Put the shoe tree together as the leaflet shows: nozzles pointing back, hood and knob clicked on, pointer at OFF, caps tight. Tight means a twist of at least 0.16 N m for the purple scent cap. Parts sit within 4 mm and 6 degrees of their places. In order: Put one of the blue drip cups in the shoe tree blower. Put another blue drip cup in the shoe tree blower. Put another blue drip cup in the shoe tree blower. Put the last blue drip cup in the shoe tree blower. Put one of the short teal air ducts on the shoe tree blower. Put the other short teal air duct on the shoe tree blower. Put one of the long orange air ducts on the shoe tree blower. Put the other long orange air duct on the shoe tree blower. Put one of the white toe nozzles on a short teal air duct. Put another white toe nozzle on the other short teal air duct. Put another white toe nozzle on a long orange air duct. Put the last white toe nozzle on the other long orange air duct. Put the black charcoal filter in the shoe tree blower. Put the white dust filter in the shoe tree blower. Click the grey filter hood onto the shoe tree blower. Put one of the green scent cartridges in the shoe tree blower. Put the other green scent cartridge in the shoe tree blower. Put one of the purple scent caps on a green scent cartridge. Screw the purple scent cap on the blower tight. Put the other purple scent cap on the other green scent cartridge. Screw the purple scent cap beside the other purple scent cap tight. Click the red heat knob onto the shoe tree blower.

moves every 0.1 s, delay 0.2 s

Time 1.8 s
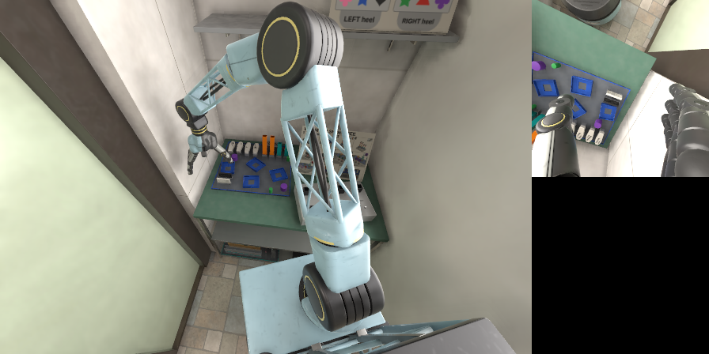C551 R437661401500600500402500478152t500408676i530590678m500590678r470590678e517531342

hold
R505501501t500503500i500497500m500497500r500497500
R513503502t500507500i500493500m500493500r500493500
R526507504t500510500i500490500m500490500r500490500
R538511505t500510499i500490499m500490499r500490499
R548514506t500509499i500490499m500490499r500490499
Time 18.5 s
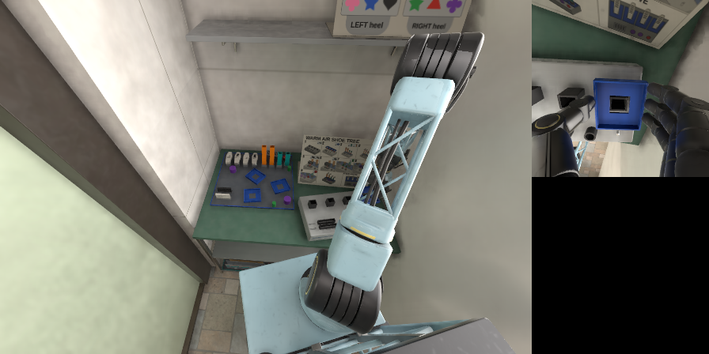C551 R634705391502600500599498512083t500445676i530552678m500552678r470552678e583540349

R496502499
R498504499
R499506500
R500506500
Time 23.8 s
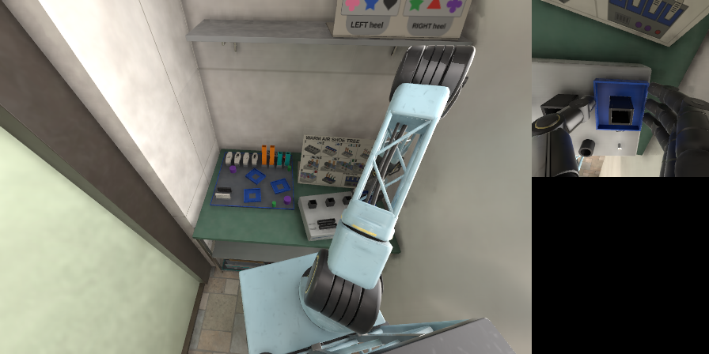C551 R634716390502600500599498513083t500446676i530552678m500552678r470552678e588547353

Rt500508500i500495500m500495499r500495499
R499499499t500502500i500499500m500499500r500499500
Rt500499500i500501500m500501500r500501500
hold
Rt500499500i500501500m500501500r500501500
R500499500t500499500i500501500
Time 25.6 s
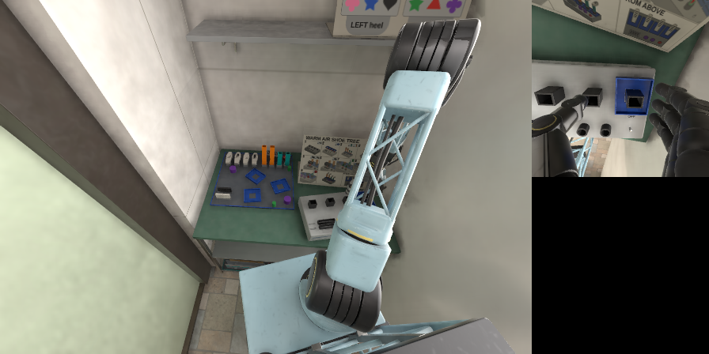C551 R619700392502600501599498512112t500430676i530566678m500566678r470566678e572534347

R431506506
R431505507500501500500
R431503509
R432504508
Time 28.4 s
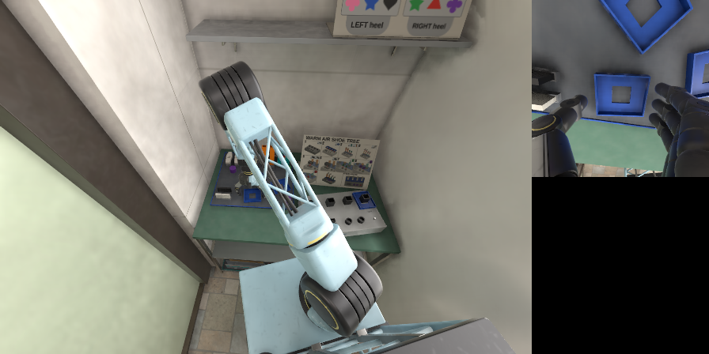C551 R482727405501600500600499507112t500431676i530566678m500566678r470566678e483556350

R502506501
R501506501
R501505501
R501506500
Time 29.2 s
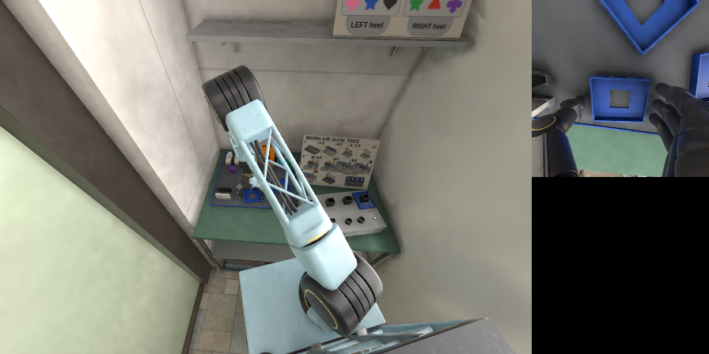C551 R482731406501600500600499507112t500431676i530566678m500566678r470566678e483559353

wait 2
Rt500503500i500498500m500498500r500498500
Rt500507500i500495500m500495500r500495500
Rt500510500i500491500m500491500r500492500
Rt500501500i500500499m500501500r500501500
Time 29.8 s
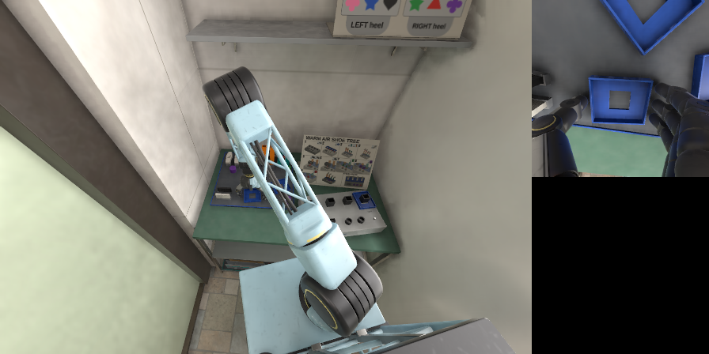C551 R482732406501600500600499508111t500432676i530566678m500566678r470566678e483559353

Rt500506500i500498500m500498500r500498500
Rt500515500i500493500m500493500r500493500
Rt500525499i500487501m500487500r500487500
Ri500488500m500488500r500488500
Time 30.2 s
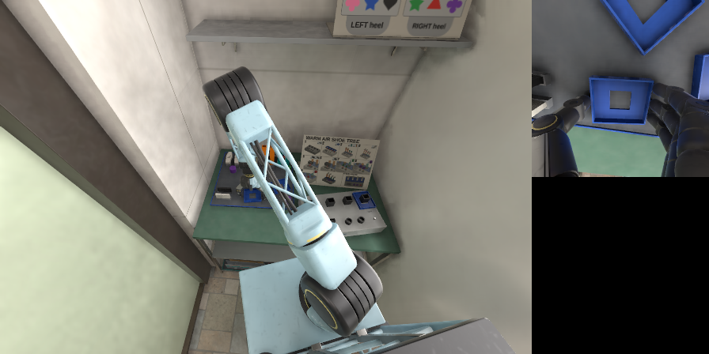C551 R482732406501600500600499508099t500439676i530561678m500561678r470561678e483559353

Rt500523498i500486500m500486500r500486500
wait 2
Rt500521498i500487500m500488500r500488500
Rt500520499i500488500r500489500
Rt500518499i500489500m500489500r500490500
R500492500m500490500
R500482499t500517499i500490500
R506469498501499500500r500491500
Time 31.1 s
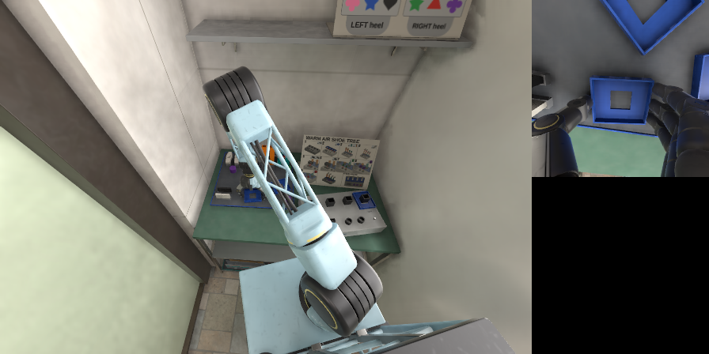C551 R482732406501600500600499508094t500441676i530559678m500559678r470559678e484559353

R516460496500496500500t500516499m500491500
R533460495500491500500
R549467493500485500500
R561477491499479500500
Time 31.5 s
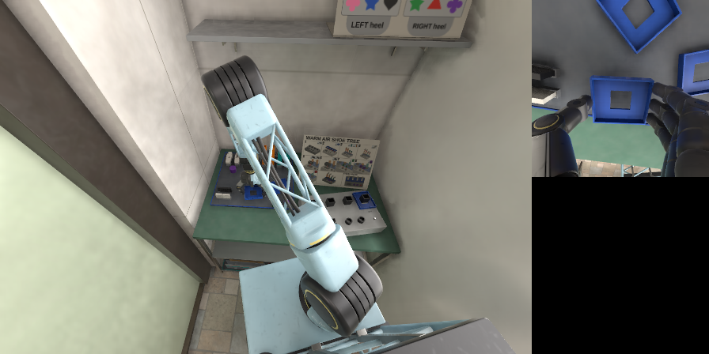C551 R486719405501600501599499512095t500441676i530559678m500559678r470559678e490547346

R565483491499476500500
R565486490499476500500
R564487489499476500500e558481502
R562487489499476500500
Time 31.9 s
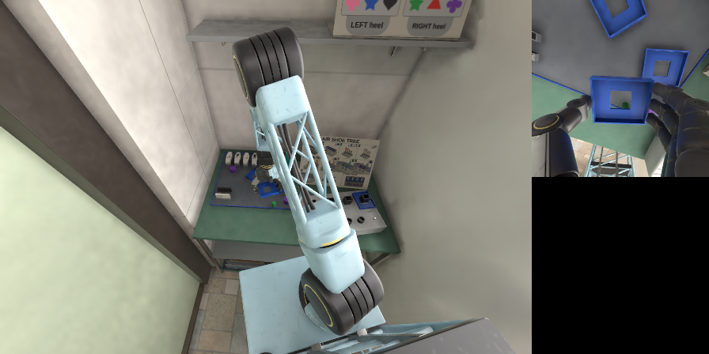C551 R510710401501600501592499540095t500441676i530559678m500559678r470559678e511537347

R560488491500476500500
R557489492500477500500
R556489493499479500500
R556490493499480500500
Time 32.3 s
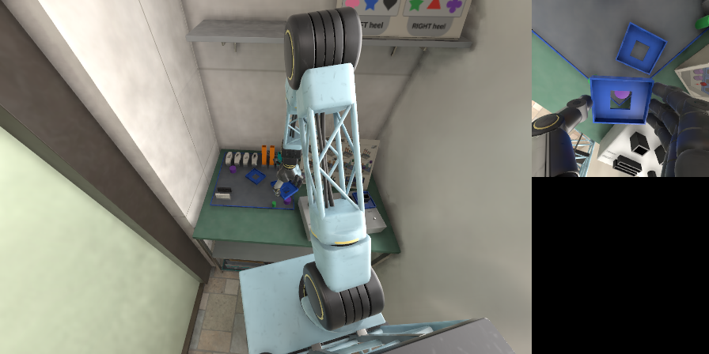C551 R532705397500600501576499566095t500441676i530559678m500559678r470559678e528532346

R555492492499480500500
R554493491500479499500
R554495491500479499500
R553496492500480500500
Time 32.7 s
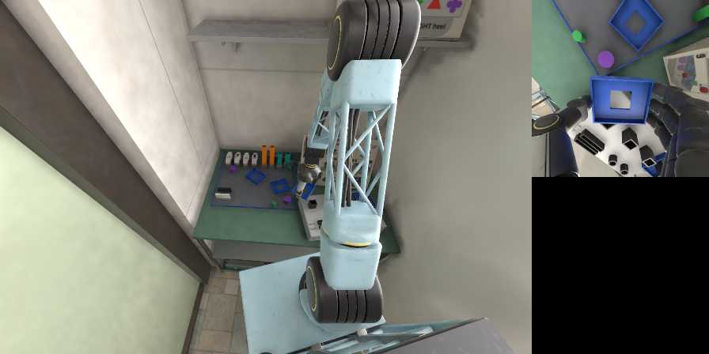C551 R557701394500600501550500587095t500441676i530559678m500559678r470559678e551528342

R554497493499480500500
R555496493499480500500
R554496492500479500500
R556495491500480500500
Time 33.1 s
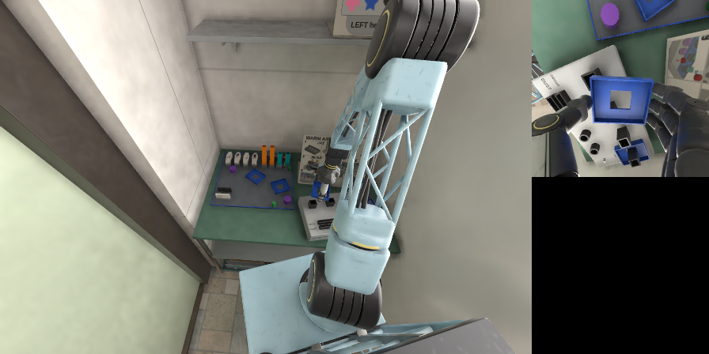C551 R579699390500600500522500598095t500441676i530559678m500559678r470559678e568527338

R557496490500481500500
R552503491500486500500
R543513491500491500500
R526520494500496499500
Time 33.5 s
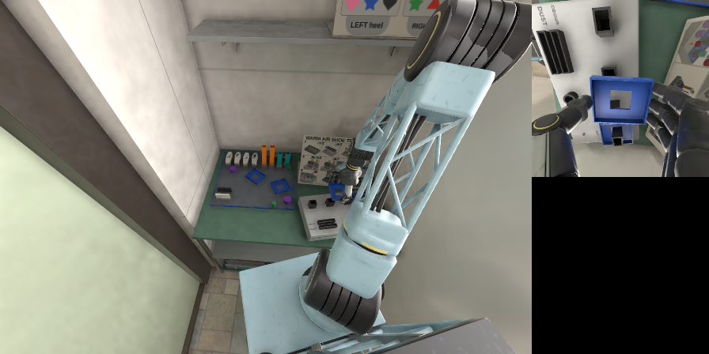C551 R601698387499600500494500600095t500441676i530559678m500559678r470559678e584528332

R510520497
R500513499
R499505499
hold
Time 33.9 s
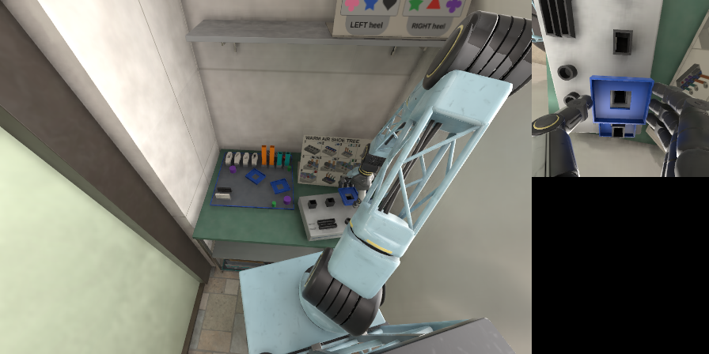C551 R611705385500600500489500599095t500441676i530559678m500559678r470559678e591533335

R500499500500499500500
hold
hold
hold
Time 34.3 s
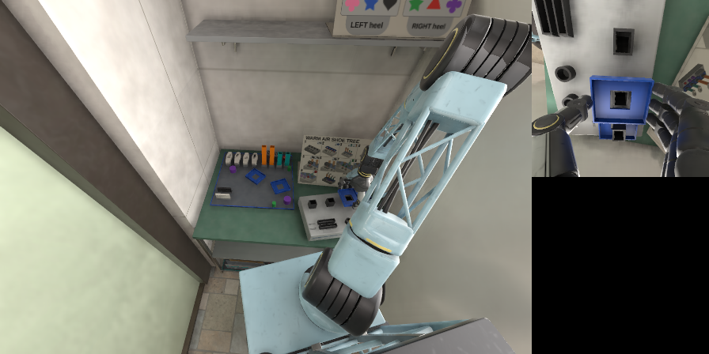C551 R611706385500600500488500599095t500441676i530559678m500559678r470559678e591533336

hold
R500499499500499500500
R500500499
R499502499
R499505500
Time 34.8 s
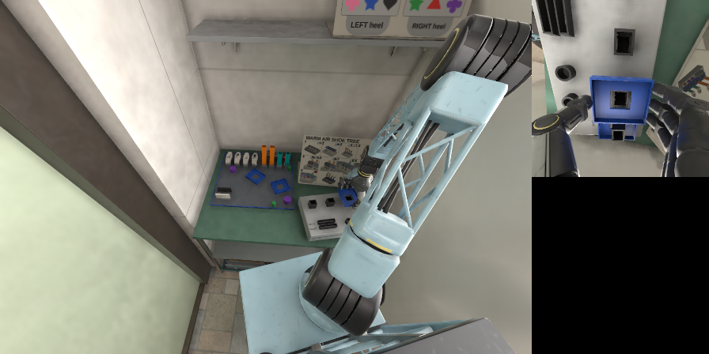C551 R611706384500600500487500599095t500441676i530559678m500559678r470559678e591533335

R499506500
R500500500
hold
hold
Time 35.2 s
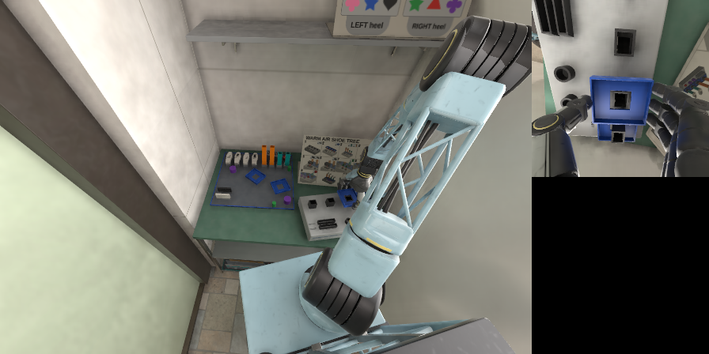C551 R610706384500600500487500599095t500441676i530559678m500559678r470559678e591534336

hold
hold
hold
hold
R500499500t500515499i500492500m500492500r500492500
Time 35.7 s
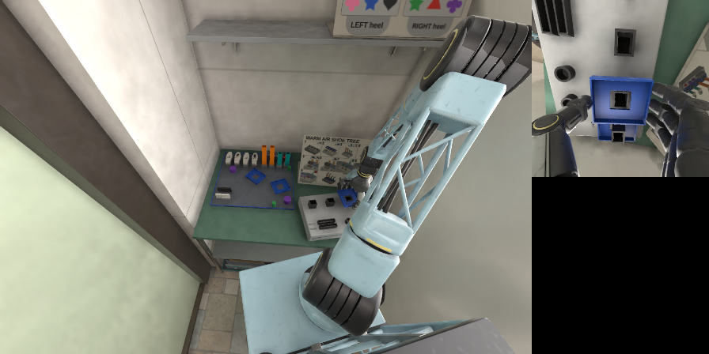C551 R610706384500600500487500599095t500441676i530559678m500559678r470559678e591534336

R500497499
R500497499500500501500
R500498500500500502500
R501501501500500503500
R500503501
R500505499
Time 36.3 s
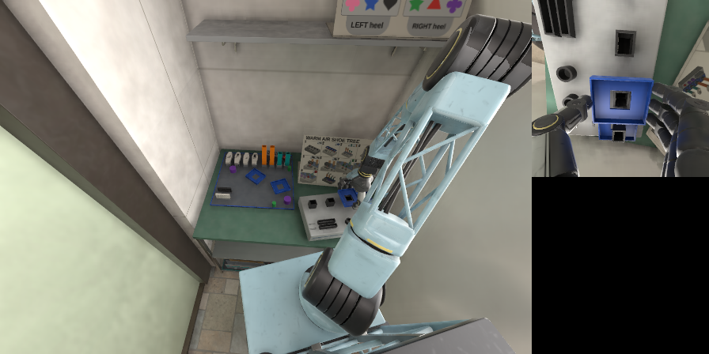C551 R610706384498600500487500599095t500440676i530559678m500559678r470559678e593534335

R499506499
R500500500
R500499500
hold
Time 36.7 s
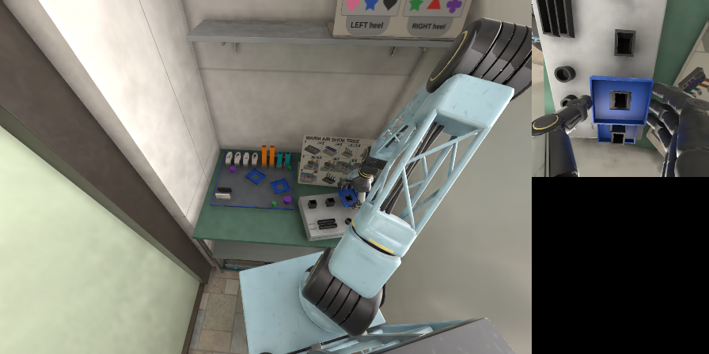C551 R611707384497600501487499599095t500441676i530559678m500559678r470559678e594534335

hold
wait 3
R500499499
R500497499
hold
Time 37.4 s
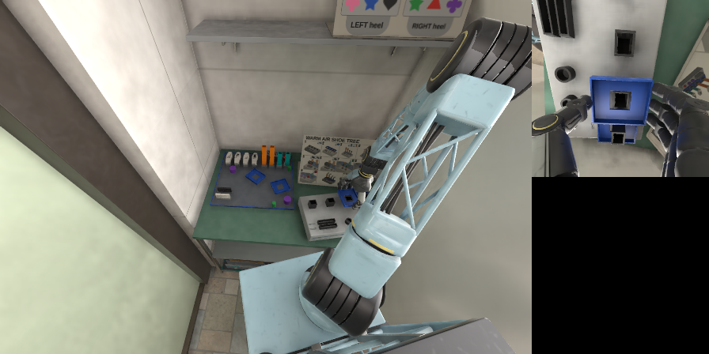C551 R610706384497600500487499599095t500441676i530559678m500559678r470559678e594534335

hold
R500501501
R501504501
R501506500
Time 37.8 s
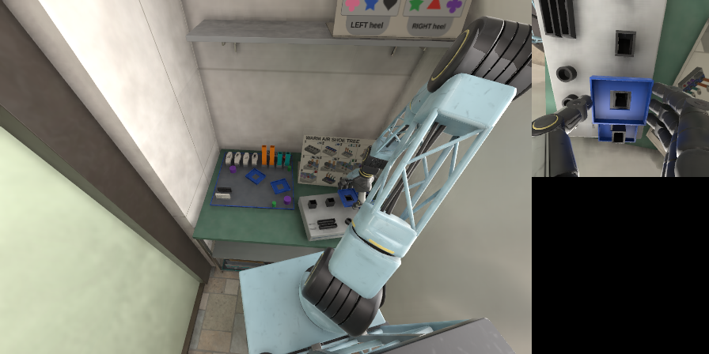C551 R610706384497600500487499599095t500441676i530559678m500559678r470559678e594534334

R500507500
R500506500
R500506500
R500506500
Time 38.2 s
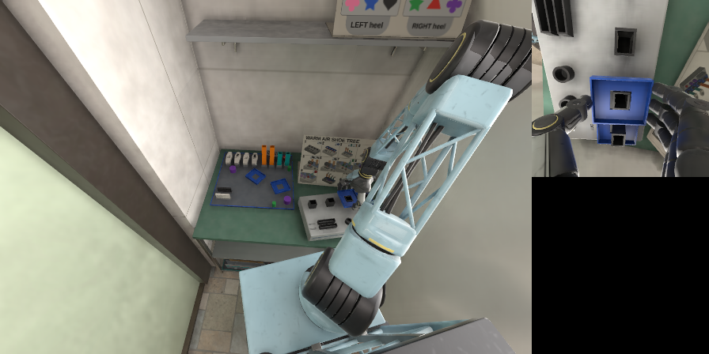C551 R611708384497600500487499599095t500441676i530559678m500559678r470559678e595536336

R500506500
R500506500
R500506500
R500506500
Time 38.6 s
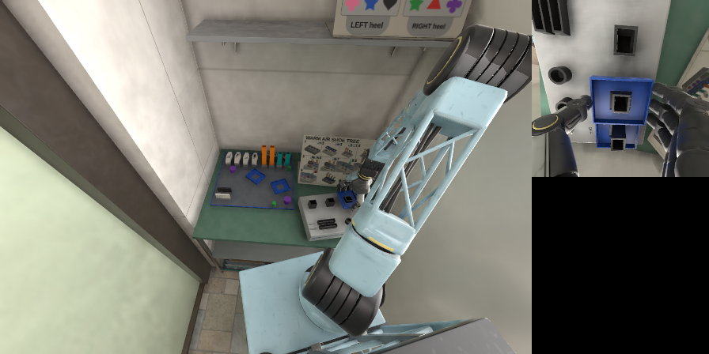C551 R611711384497600500487499599095t500441676i530559678m500559678r470559678e595537338

R500506500
R500506500
R500506500
R500506500
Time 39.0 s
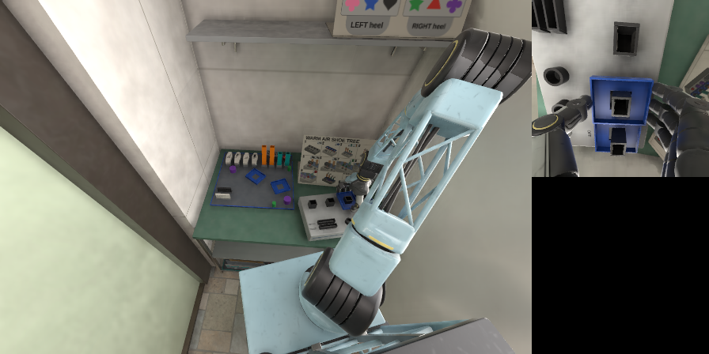C551 R611714384497600500487499599095t500441676i530559678m500559678r470559678e596539339

R500506500
R500506500
R500507500
R500505500
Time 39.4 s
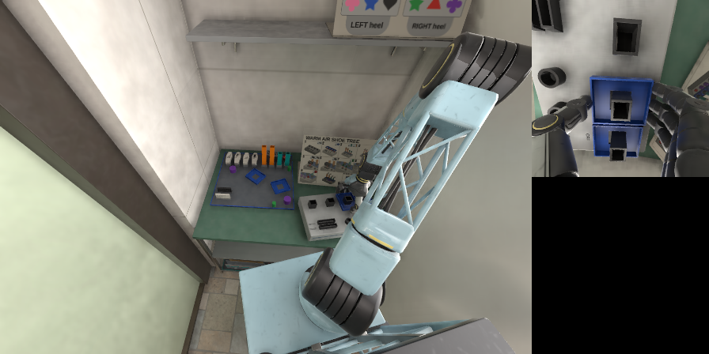C551 R611716384497600500487499599095t500441676i530559678m500559678r470559678e597541341

R500500500
hold
hold
hold
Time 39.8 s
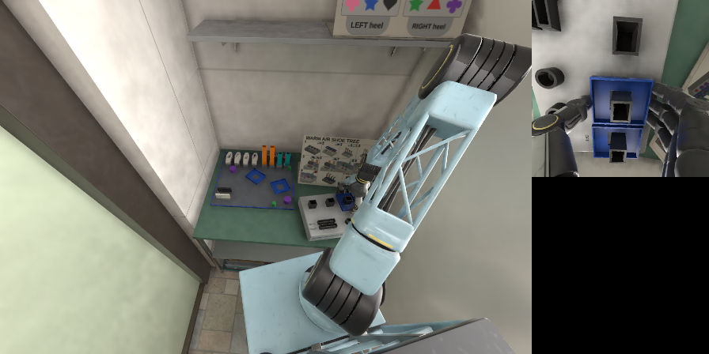C551 R611716385497600501487499599095t500441676i530559678m500559678r470559678e597541341

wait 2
R500501500t500509500i500495500m500496500r500496500
R500501499t500501500i500499500m500499500r500499500
Rt500499500i500501500m500501500r500501500
hold
R499500500t500499500i500501500m500501500r500501500
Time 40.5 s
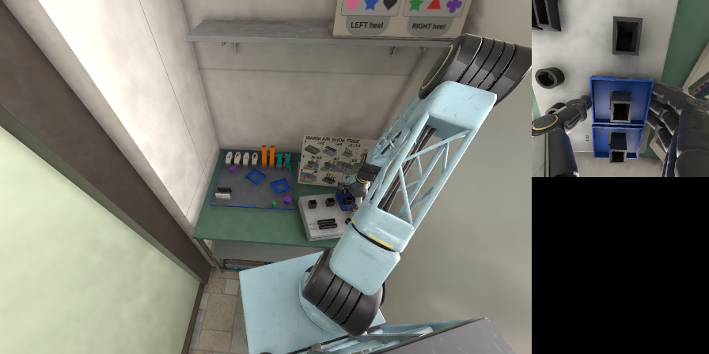C551 R611716384497600501487499599097t500439676i530559678m500559678r470559678e597541341

Ri500501500m500501500r500502500
Rt500496500i500504500m500504500r500505500
Rt500492500i500507500m500507500r500509500
Rr500510500
Rt500496500i500503500m500503500r500508500
Rr500504500
